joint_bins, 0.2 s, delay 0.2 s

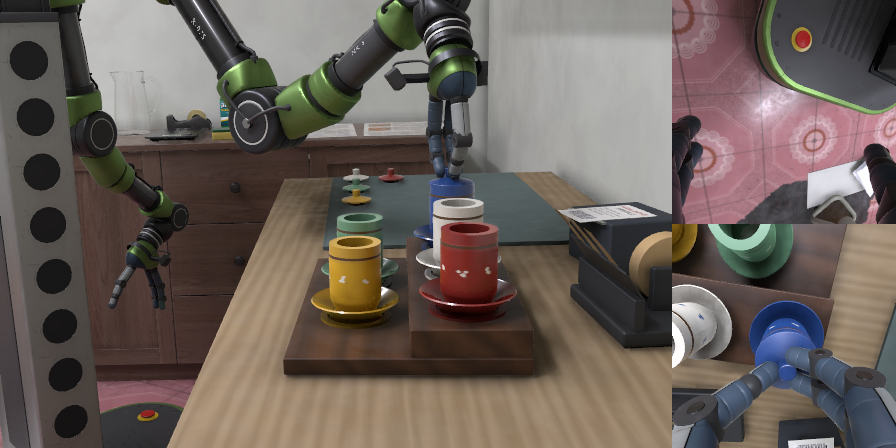R joints 75 30 98 -28 -97 -146, 180 -778 942, 0 0 -100, 51 86 0, 5, tips 0 -12 145, 12 10 147, -12 11 147. L joints 20 0 52 -4 -109 -6, 218 278 485, -28 -10 -95, -93 -23 30, 126, tips 0 75 145, 12 -74 147, -12 -74 147. Torso joints 549. Base. Camera -596 -1468 1114, 62 75 -23, 76 -65 -3

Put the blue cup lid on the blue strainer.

128 128 128 128 128 128 29 128 126 128 128 131 128 128 131 128 128 128 128 128 128 128 255 128 128 128 128 128 128 128 128 128 128 128 128 128
